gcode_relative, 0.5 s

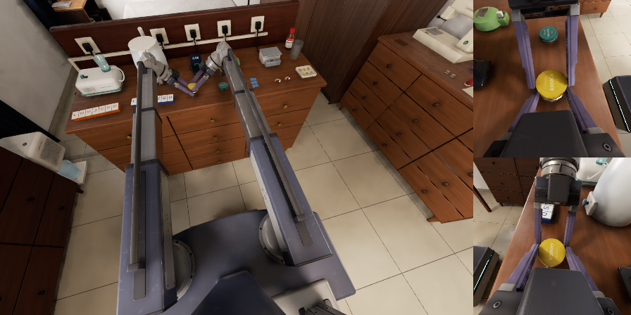R 869 -3 51, 0 76 -65, 100 -1 0, 56. L 869 17 23, 0 -64 -77, -100 -1 0, 54. Camera 27 -18 652, 49 -13 -86, -26 -97 0

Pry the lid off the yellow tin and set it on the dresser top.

T1 G91 G1 X-0.4 Y-8.1 Z0.6 A0.2 B-0.1 C-0.7 S46.0
T2 G91 G1 X0.0 Y0.0 Z0.0 A0.0 B0.0 C0.0 S44.3
